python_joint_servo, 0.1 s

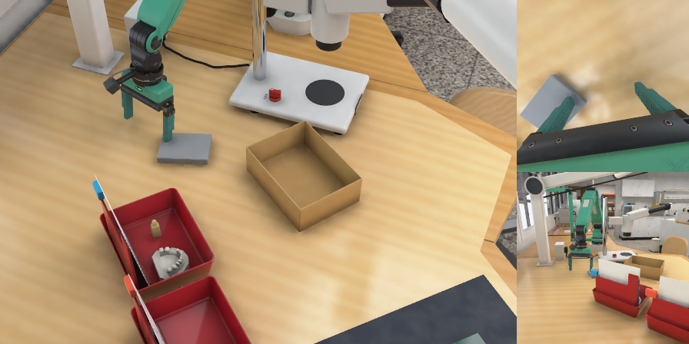R joints 17 43 89 39 0, 536 -164 919, 15 -5 -99, -29 -96 0, 110. Camera 1513 496 2024, -62 -25 -74, -36 93 -1
arm.servo_j([0.297, 0.746, 1.549, 0.689, 0.001])
arm.gripper.move(0.110)

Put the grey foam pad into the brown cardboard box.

arm.servo_j([0.358, 0.760, 1.526, 0.698, 0.001])
